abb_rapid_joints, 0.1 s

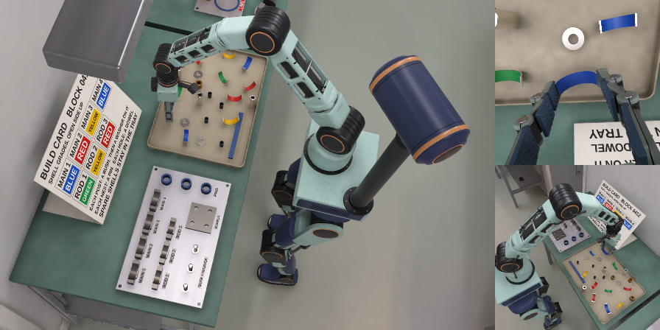R joints 18 42 12 96 -12 43 -14, 551 -84 78, 0 0 -100, -23 97 0, 52. Torso joints 430. Base. Camera 256 789 1641, 0 -43 -90, -97 -21 10
MoveAbsJ [17.5,42.1,11.6,95.7,-11.5,43.3,-13.6], vmax, fine, tool0;
g_MoveTo 52.5;
Set_torso [429.9];
Set_base [0.0,0.0,0.0];

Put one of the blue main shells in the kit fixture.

MoveAbsJ [17.6,41.5,11.8,95.5,-11.3,44.3,-13.8], vmax, fine, tool0;
g_MoveTo 42.7;
Set_base [0.0,-0.1,0.0];
